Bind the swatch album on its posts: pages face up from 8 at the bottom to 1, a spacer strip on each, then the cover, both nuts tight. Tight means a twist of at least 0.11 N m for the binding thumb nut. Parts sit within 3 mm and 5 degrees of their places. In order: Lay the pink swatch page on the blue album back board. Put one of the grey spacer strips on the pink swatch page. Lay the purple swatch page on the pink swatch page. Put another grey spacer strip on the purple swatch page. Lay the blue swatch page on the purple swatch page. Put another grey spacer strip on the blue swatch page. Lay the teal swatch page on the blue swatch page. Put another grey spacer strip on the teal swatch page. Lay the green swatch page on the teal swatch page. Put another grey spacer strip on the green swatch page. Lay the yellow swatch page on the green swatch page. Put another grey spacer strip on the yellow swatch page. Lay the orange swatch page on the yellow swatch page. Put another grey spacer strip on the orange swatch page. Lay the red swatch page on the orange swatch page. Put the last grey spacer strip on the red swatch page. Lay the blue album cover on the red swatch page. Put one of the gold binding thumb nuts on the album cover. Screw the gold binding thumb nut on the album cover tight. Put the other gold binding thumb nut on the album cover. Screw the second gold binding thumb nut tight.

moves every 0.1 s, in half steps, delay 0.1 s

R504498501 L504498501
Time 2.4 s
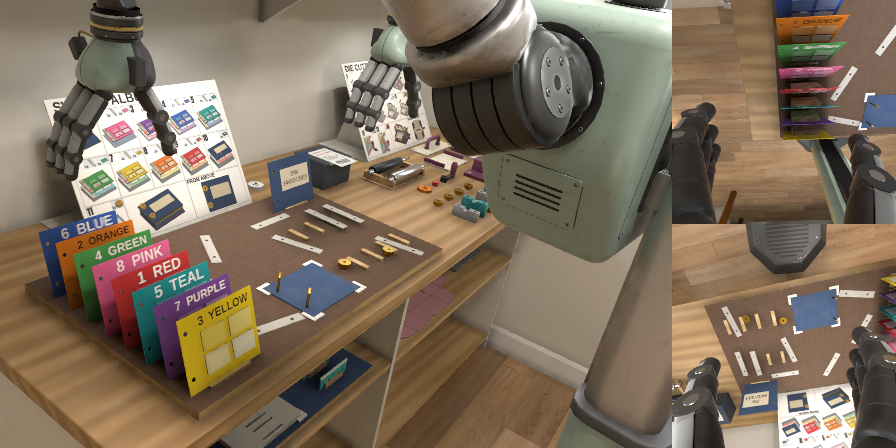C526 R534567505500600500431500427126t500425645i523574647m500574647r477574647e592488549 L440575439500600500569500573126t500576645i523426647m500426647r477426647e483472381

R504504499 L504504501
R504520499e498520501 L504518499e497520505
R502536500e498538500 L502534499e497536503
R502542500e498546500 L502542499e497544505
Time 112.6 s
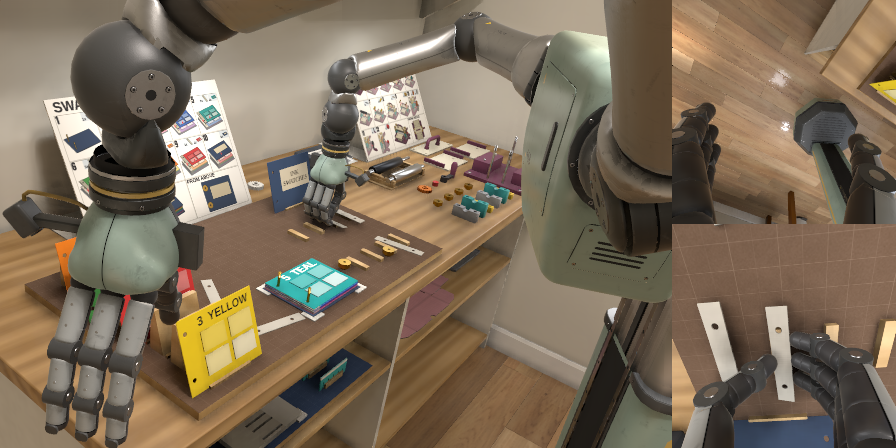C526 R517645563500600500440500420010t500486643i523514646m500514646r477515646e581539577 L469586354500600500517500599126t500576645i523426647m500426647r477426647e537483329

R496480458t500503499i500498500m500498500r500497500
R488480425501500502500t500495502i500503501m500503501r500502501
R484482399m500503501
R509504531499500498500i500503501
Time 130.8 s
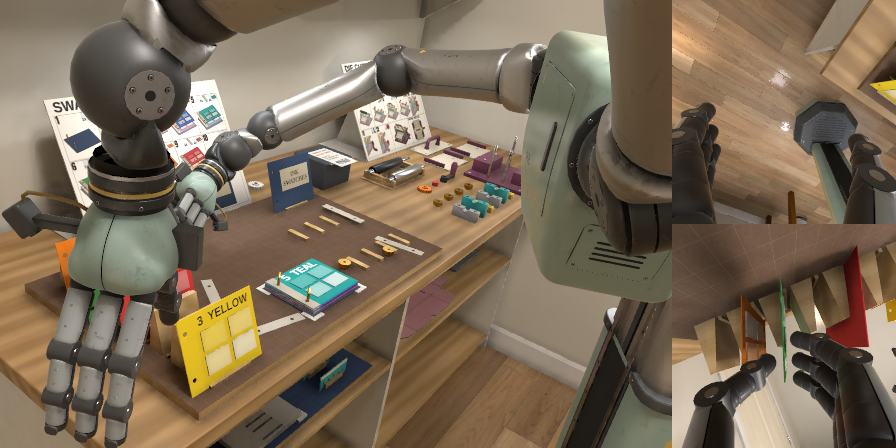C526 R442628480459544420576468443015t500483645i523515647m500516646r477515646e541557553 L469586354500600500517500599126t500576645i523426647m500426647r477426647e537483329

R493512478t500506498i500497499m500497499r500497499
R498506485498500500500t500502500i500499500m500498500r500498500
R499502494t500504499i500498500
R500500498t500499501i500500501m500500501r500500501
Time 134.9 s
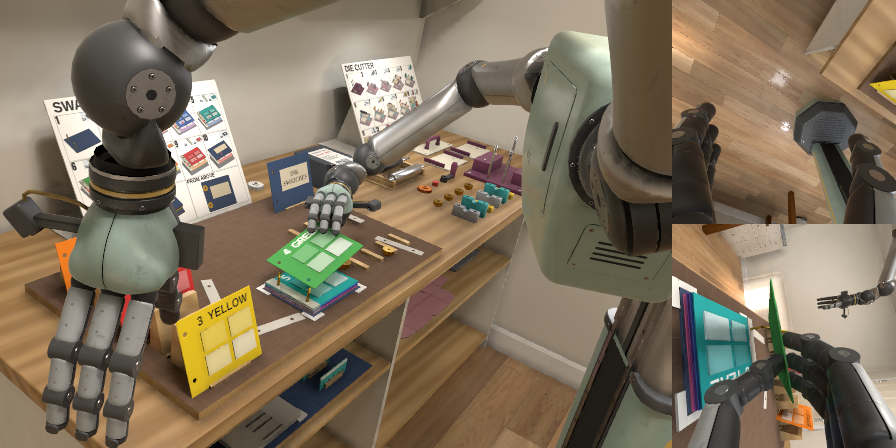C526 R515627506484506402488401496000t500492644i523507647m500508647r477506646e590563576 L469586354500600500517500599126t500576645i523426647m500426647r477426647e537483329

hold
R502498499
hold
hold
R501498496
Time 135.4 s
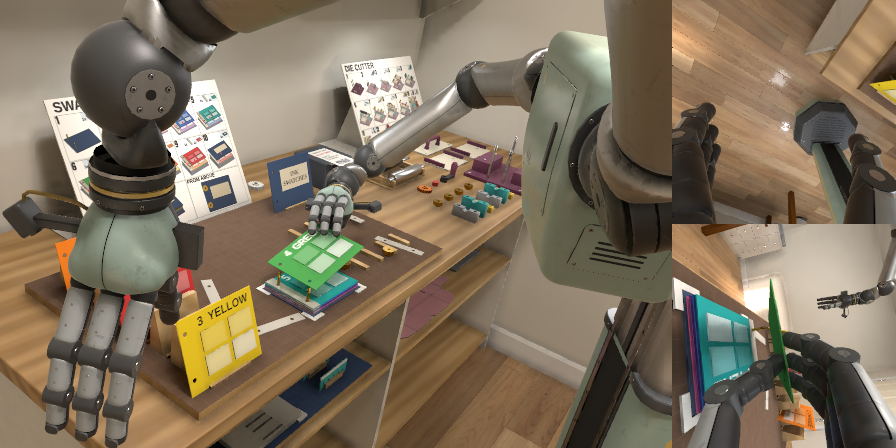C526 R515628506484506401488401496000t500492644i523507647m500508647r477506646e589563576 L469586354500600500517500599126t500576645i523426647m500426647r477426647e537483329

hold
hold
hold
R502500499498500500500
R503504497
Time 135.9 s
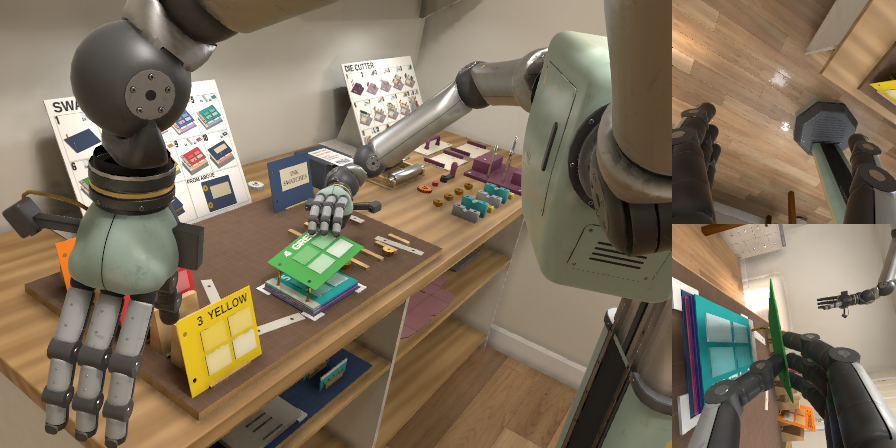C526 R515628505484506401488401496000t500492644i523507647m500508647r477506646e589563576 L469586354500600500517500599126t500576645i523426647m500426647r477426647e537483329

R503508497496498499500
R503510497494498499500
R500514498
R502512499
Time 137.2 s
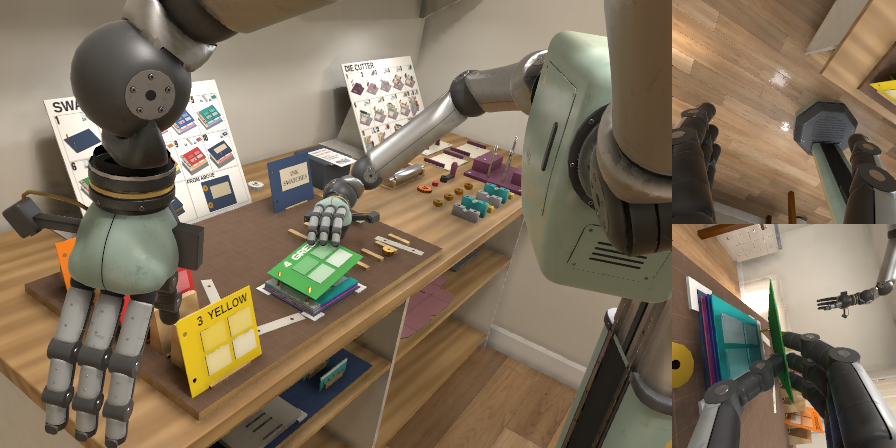C526 R515633505485503401487401499000t500492644i523507647m500508647r477506646e587568574 L469586354500600500517500599126t500576645i523426647m500426647r477426647e537483329

R502502500517496496500e484466506
R501506502523496498500t500509497i500493497m500494498r500495498
R501510502521496497500t500503499i500498499m500498499r500498499
R503514503517496498500t500500499i500501500m500501500r500501500
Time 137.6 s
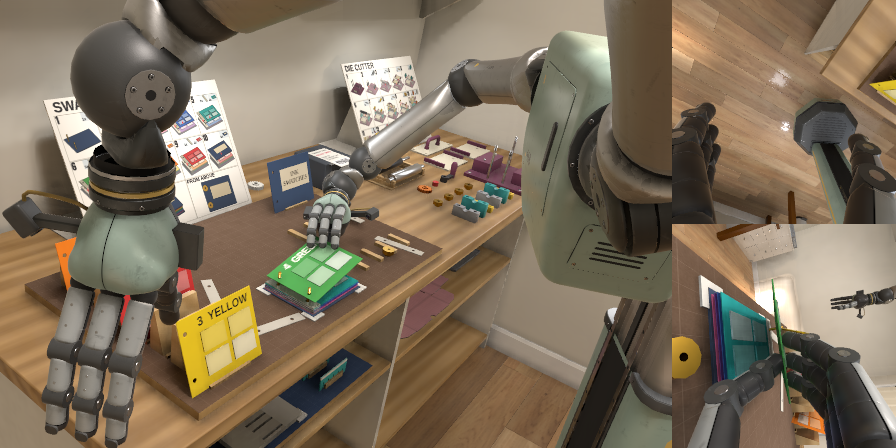C526 R515634505487515402485402487000t500492644i523507647m500508647r477506646e585561575 L469586354500600500517500599126t500576645i523426647m500426647r477426647e537483329

R502512500512498501500t500500499
R502508500510498500500t500500499i500501500m500501500r500501500
R502506500519498498500t500500499i500501500m500501500r500501500
R500502498528496495500t500498500i500503500m500503500r500503500
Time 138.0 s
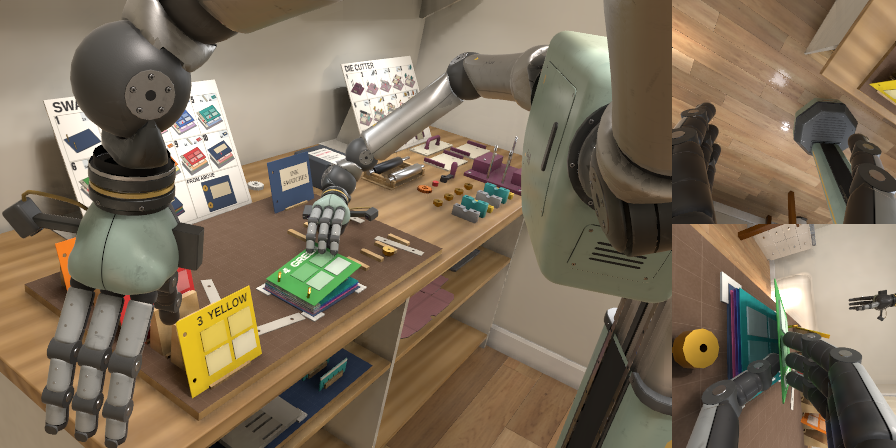C526 R515637505489525404484404477002t500489645i523508647m500509647r477508647e584559576 L469586354500600500517500599126t500576645i523426647m500426647r477426647e537483329

R502500499536494495500t500493500i500507500m500506500r500507500
R502500500541494494500t500492500
R505500503541494494500t500495500
R508498508539494493500
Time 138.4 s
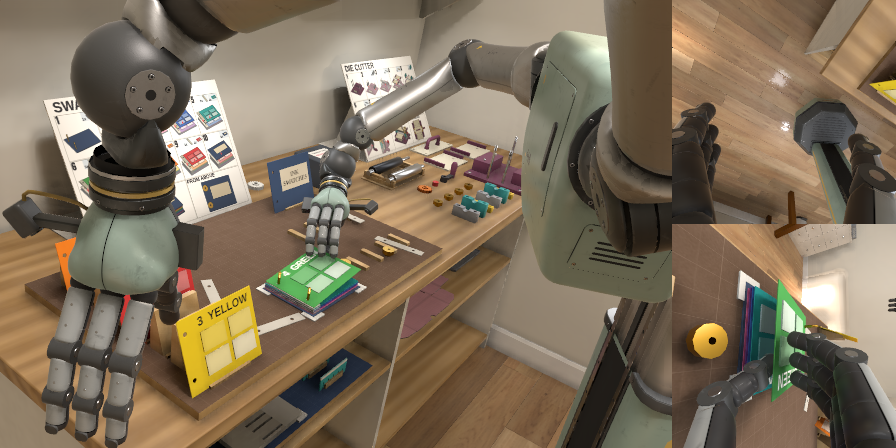C526 R515639506493549413482414453011t500485644i523514647m500514647r477513647e583552577 L469586354500600500517500599126t500576645i523426647m500426647r477426647e537483329

R515496516534494494500
R518494519530496495500
R518484519536498497500
R515474514544498498500
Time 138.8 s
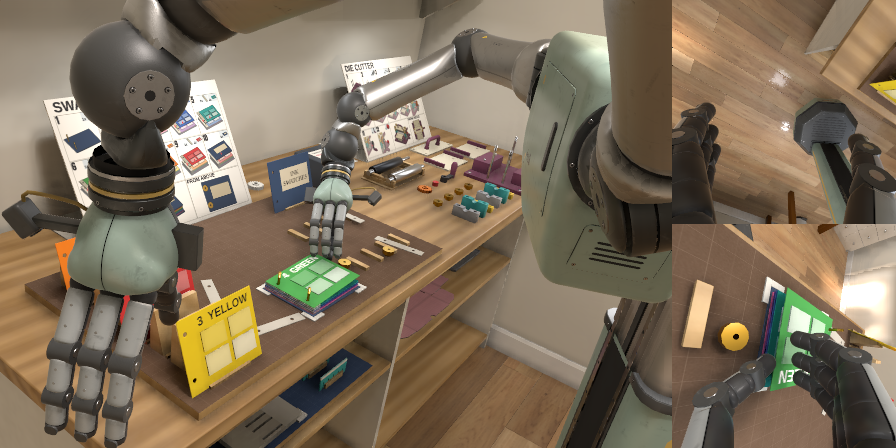C526 R518639509499570429481430431015t500483644i523516647m500515647r477515647e583547577 L469586354500600500517500599126t500576645i523426647m500426647r477426647e537483329

R510462502554498499500e476460496
R503454495565498497500
R498454491568500498500
R498458491566500500500
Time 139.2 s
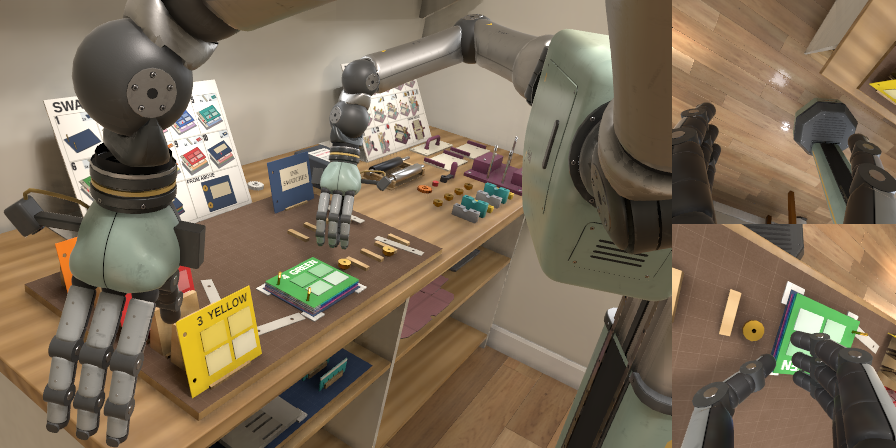C526 R520632512500592462481462409015t500483644i523516647m500515647r477515647e579539576 L470586354500600500517500599126t500576645i523426647m500426647r477426647e536483329

R499468494548500499500e408454457
R499480496531500499500e431460462
R502490499516500500500e461474476
hold
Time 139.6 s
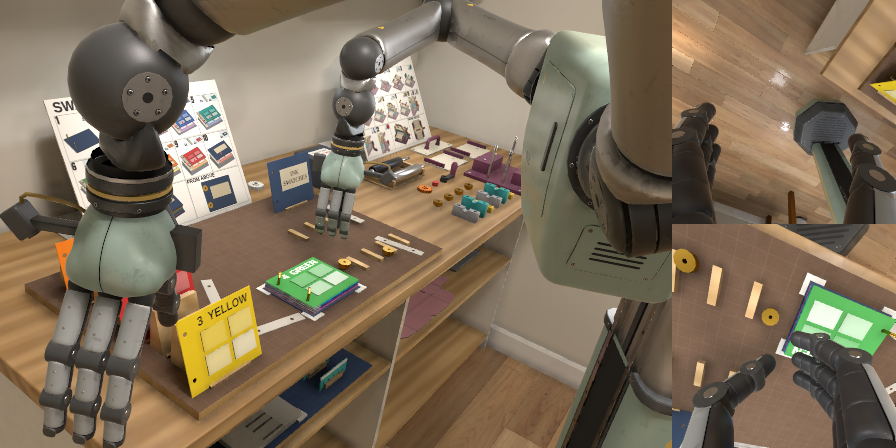C526 R519626512500600498480498402015t500483644i523516647m500515647r477515647e561529568 L469587353500600500517500599126t500576645i523426647m500426647r477426647e537483329

hold
hold
hold
hold
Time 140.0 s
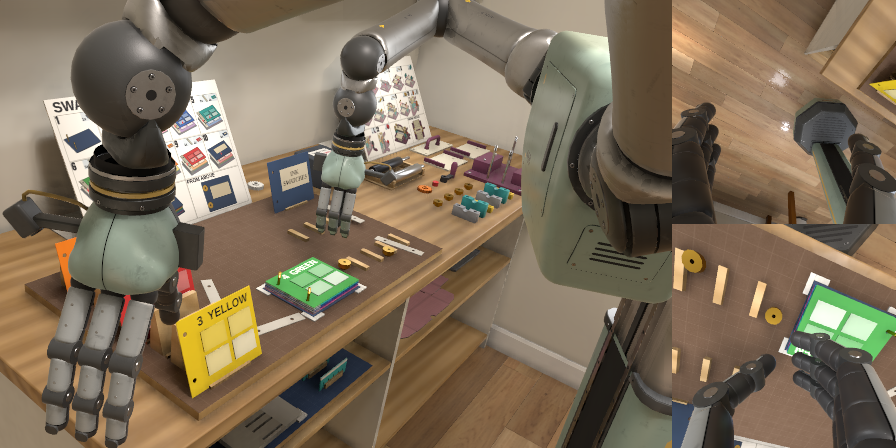C526 R520625512500600501481500402015t500483644i523516647m500515647r477515647e560528567 L469586354500600500517500599126t500576645i523426647m500426647r477426647e537483329

Rt500497502i500504501m500503501r500505501
Rt500483506i500520505m500517504r500518504
Rt500467506i500556500m500538504r500558499
Rt500452501i500576485m500550500r500569491
Rt500455496i500564479m500543496r500559484
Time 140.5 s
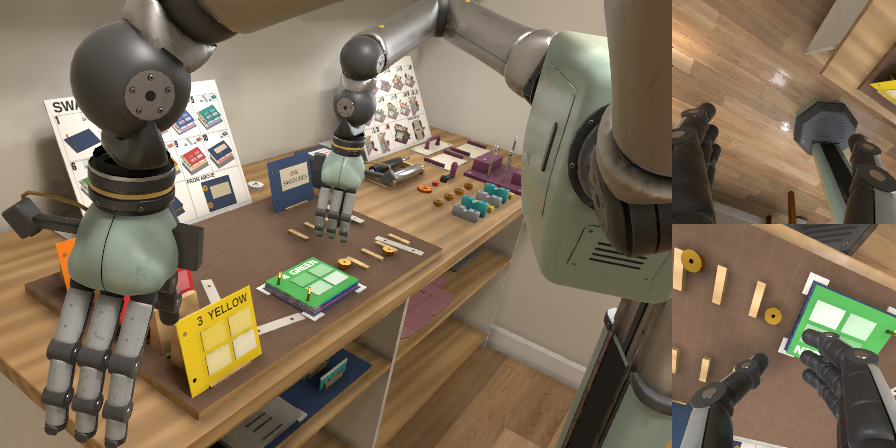C526 R520625512500600500481500402044t500470649i523537652m500531651r477536651e560528567 L469586354500600500517500599126t500576645i523426647m500426647r477426647e537483329

hold
Rt500483495i500515489r500515491
Ri500506495m500503498r500512491
hold
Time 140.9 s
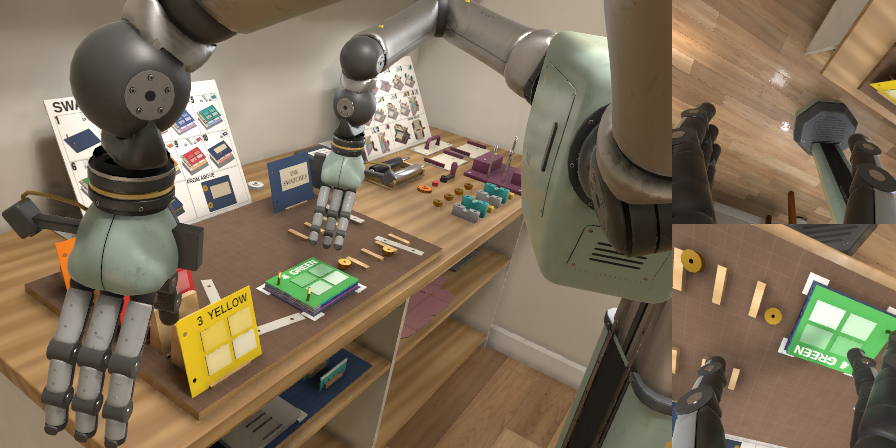C526 R520626512500600500481500402126t500428647i523600632m500573648r477594636e560528567 L469586354500600500517500599126t500576645i523426647m500426647r477426647e537483329

R503500505t500502499m500497499
R505502514500502500500t500506500m500494500
R507506529498506500500t500509499m500491500
R509508548498510501500t500510499m500490500
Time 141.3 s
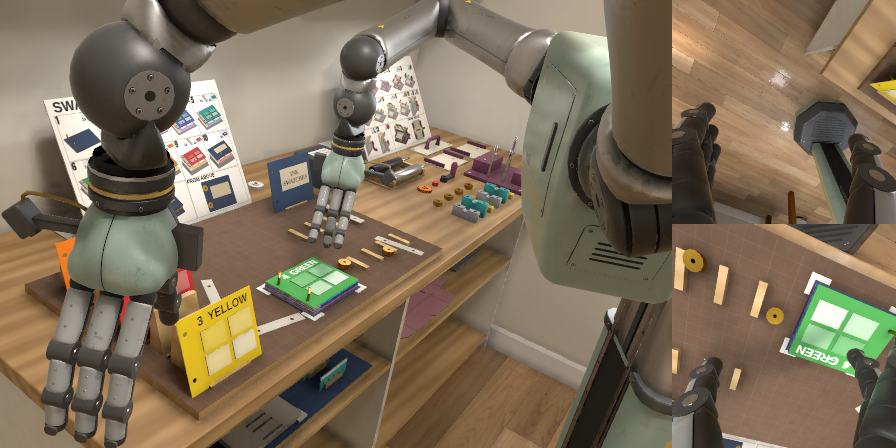C526 R520626513500600500480500402124t500428646i523602630m500570647r477602630e561528568 L469587354500600500517500599126t500576645i523426647m500426647r477426647e537483329

R512512561498512501500t500509499m500489500
R513514563500512502500t500508500m500489500
R513514563500514502500t500507500m500489500
R511514564498514500500t500506500m500489500
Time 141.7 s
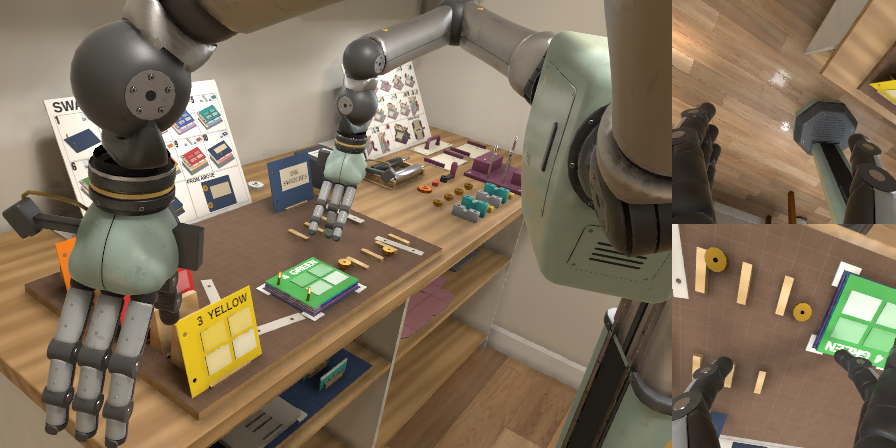C526 R522629525499600499472499404100t500439645i523602630m500557647r477602630e572532573 L469586354500600500517500599126t500576645i523426647m500426647r477426647e537483329

R508514566498514500500t500507500m500489498
R508514568500514502500t500507499m500489493e543508511
R510514568500512502500t500508500m500489489
R510514568500514502500t500509499m500489486
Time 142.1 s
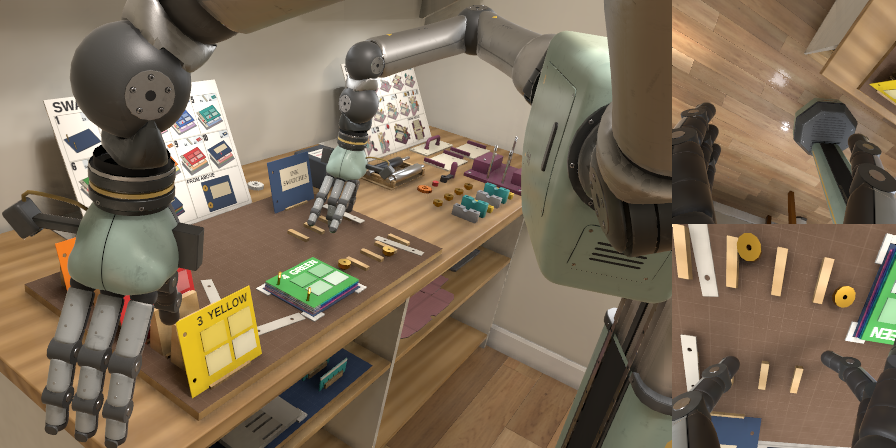C526 R523632539499600497462497408079t500446645i523602630m500543645r477602630e583536577 L469586354500600500517500599126t500576645i523426647m500426647r477426647e537483329

R513516565498514501500t500509496m500490490
R511514564498514501500t500509493m500490495
R511514564500514500500t500509490m500490498
R511516563500512500500t500509487m500494499
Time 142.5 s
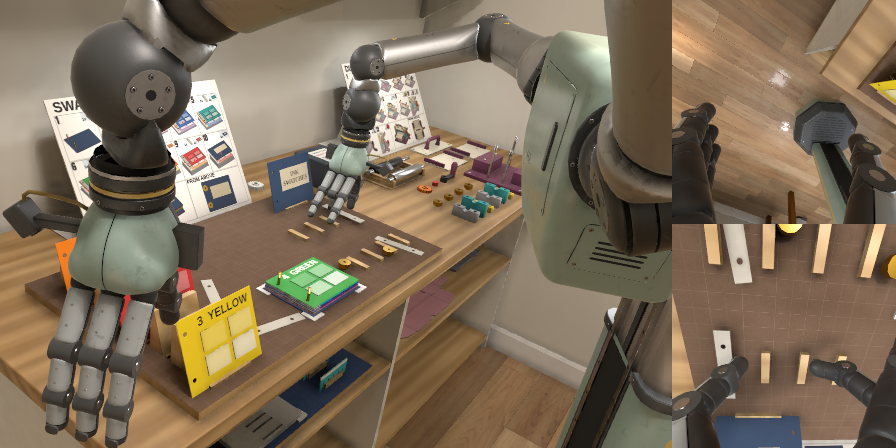C526 R525636554497600496452495412055t500456642i523602630m500529631r477602630e593539579 L469586354500600500517500599126t500576645i523426647m500426647r477426647e537483329

R512516561498512501500t500510490m500496500
R510514560498512501500t500509494m500498500
R506518549500510502500t500508498
R506528534500508500500t500506500
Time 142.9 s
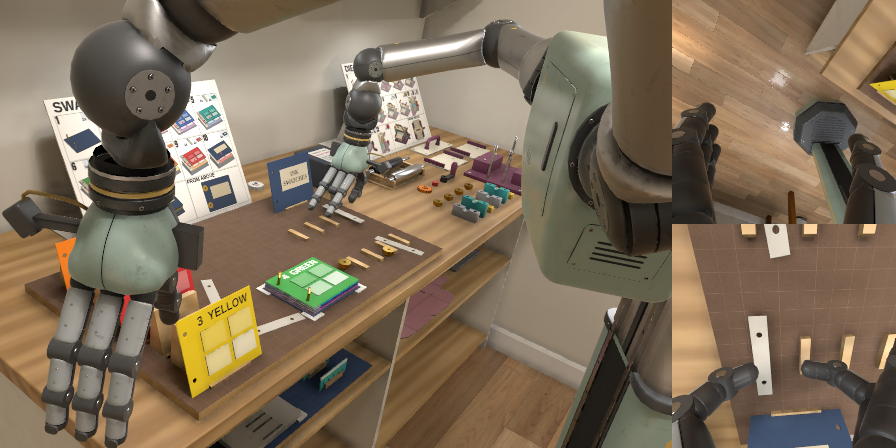C526 R527639568497600494444493417036t500469629i523602630m500523631r477602630e598541579 L469586354500600500517500599126t500576645i523426647m500426647r477426647e537483329

R505528520t500505500
R502522507502502500500t500504500
R500512500
hold
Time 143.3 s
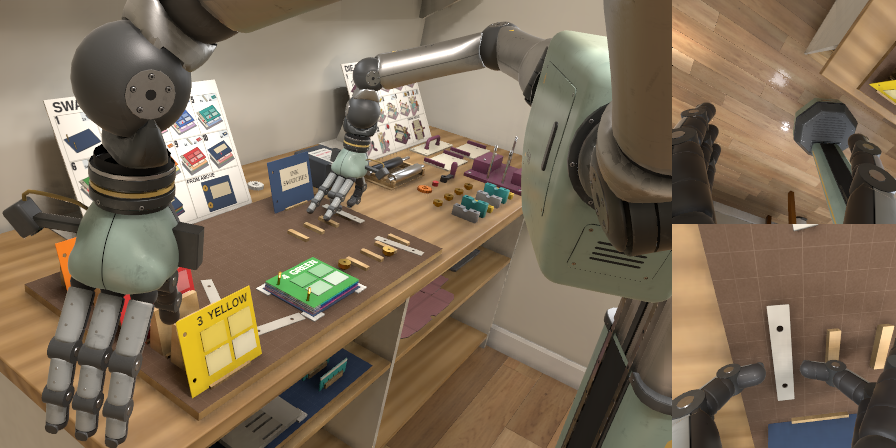C526 R528645574496600494441493420030t500475629i523602630m500522631r477602630e597542579 L469586354500600500517500599126t500576645i523426647m500426647r477426647e537483329

R502498499
hold
hold
R500504498
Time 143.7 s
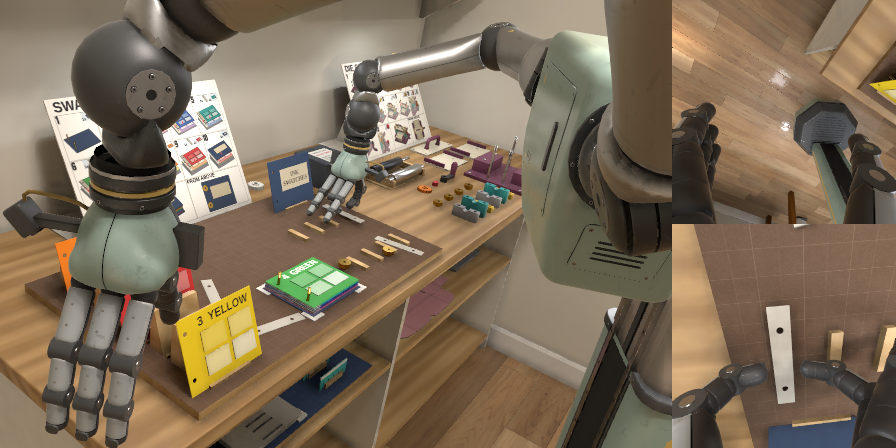C526 R528646574496600495441494420028t500476629i523602630m500522631r477602630e597542579 L469586354500600500517500599126t500576645i523426647m500426647r477426647e537483329

R500510498
R502508499
R502504499m500498500
Rt500504500m500495500
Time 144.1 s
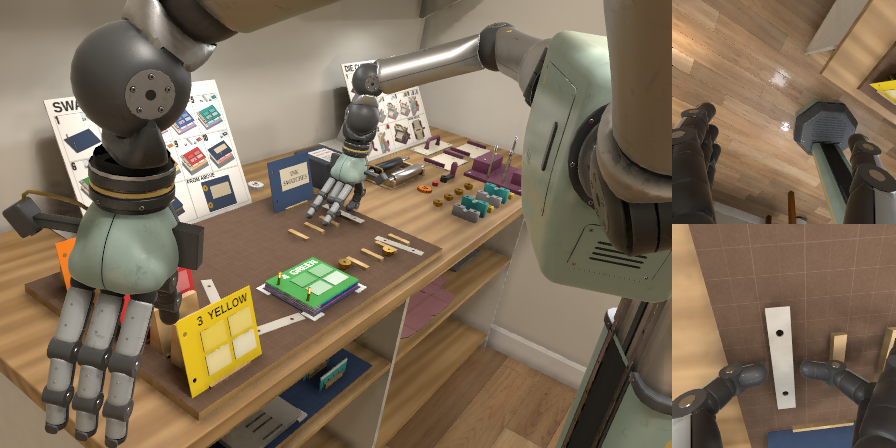C526 R528648574496600495441494420028t500476629i523602630m500522631r477602630e597542579 L469586354500600500517500599126t500576645i523426647m500426647r477426647e537483329

Rt500507500m500495500
Rm500495500
Rt500503500m500495500
Rt500502500m500495500
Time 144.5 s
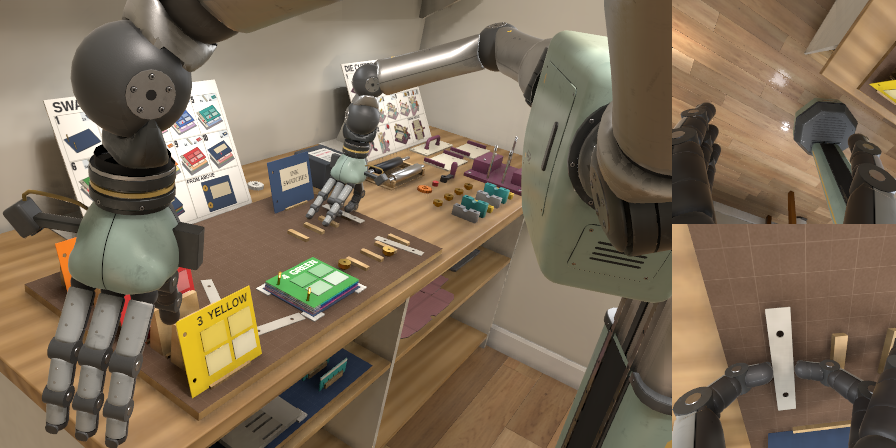C526 R528648574496600495441494420017t500482629i523602630m500517631r477602630e597542579 L469586354500600500517500599126t500576645i523426647m500426647r477426647e537483329

Rt500502500
Rt500503500
Rt500500499m500497498
Rt500502497i500498502m500493496r500498502
Rt500504496i500494505m500490494r500494505
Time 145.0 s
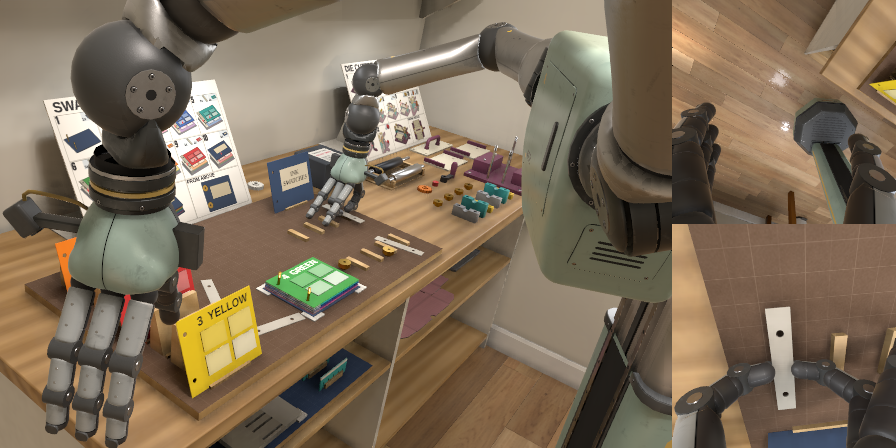C526 R528648574496600495441494420014t500482629i523602630m500514631r477602630e597542579 L469586354500600500517500599126t500576645i523426647m500426647r477426647e537483329

Ri500492506m500491495r500492506
Rt500506497i500493506m500490495r500493506
Rt500506498i500494505r500494505
Ri500493504r500493504
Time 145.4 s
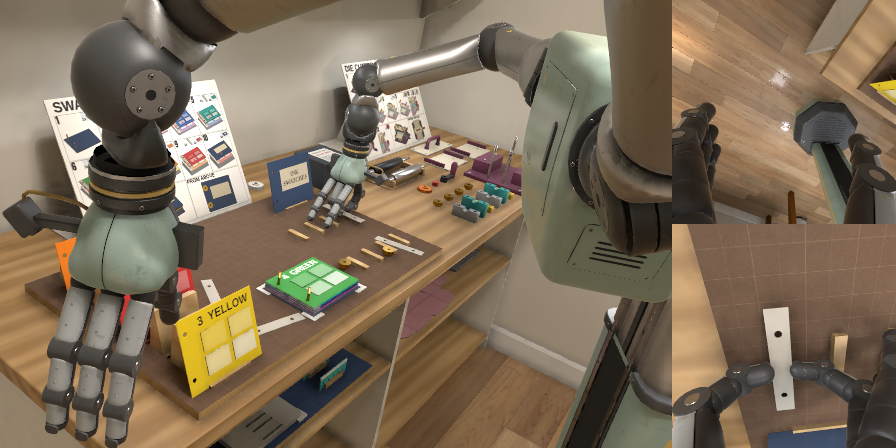C526 R528648574496600495441494420013t500482628i523595636m500513630r477595636e597542579 L469586354500600500517500599126t500576645i523426647m500426647r477426647e537483329

hold
Rt500503498i500498501m500494497r500498501
Rt500503499i500505497m500495498r500505497
Ri500508494r500508494
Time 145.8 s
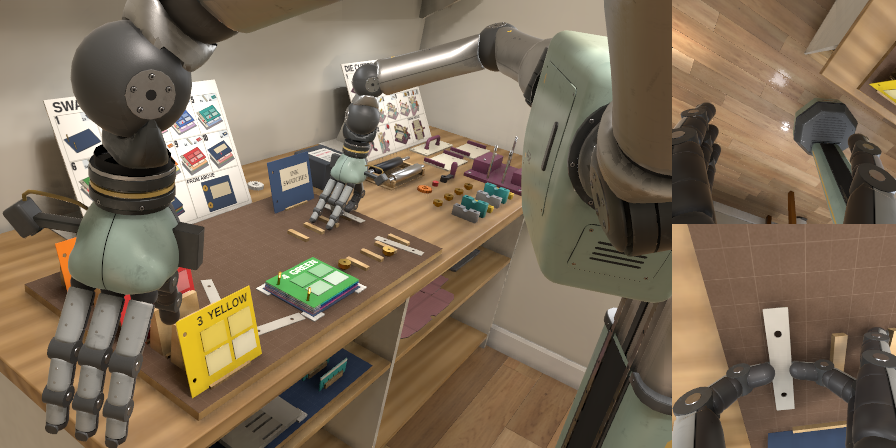C526 R528648574496600495441494420012t500482629i523585642m500513631r477585642e597542579 L469586354500600500517500599126t500576645i523426647m500426647r477426647e537483329

R500494498
R501490496i500507495m500495497r500507495
R496482483
R493476463
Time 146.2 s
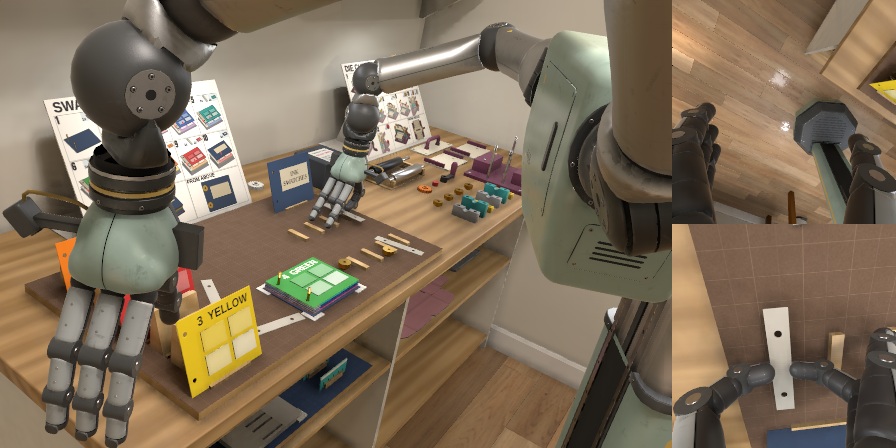C526 R528647573496600495441493420012t500483629i523590639m500513631r477590639e597542579 L469586354500600500517500599126t500576645i523426647m500426647r477426647e537483329

R483474434
R476476407502500499500
R471478392503500497500e434480492
R469480385
